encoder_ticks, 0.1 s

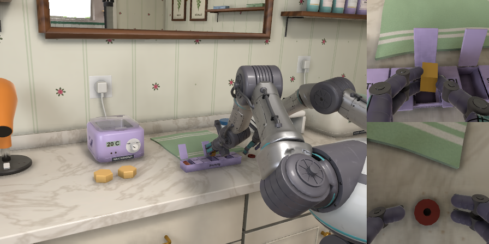R joints 118 -9 -4 60 14 -27 66, 527 -131 819, 50 5 -87, 33 -93 14, 36, tips 0 -24 84, 8 23 85, -8 23 85. L joints 131 -14 14 90 33 18 65, 498 36 855, 80 -14 -58, -15 -99 2, 9, tips 0 11 96, 8 -9 97, -8 -9 97. Torso joints 197. Camera -358 587 1224, 86 -44 -27, -45 -89 3
3387,1944,2002,2736,2208,1735,2796,36,0,-24,84,8,23,85,-8,23,85,3533,1884,2210,3071,2418,2253,2784,9,0,11,96,8,-9,97,-8,-9,97,197

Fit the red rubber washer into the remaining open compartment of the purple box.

3362,1941,2003,2726,2208,1746,2795,36,0,-24,84,8,23,84,-8,23,85,3514,1899,2223,3072,2403,2277,2790,0,0,-1,90,8,2,92,-8,2,92,197
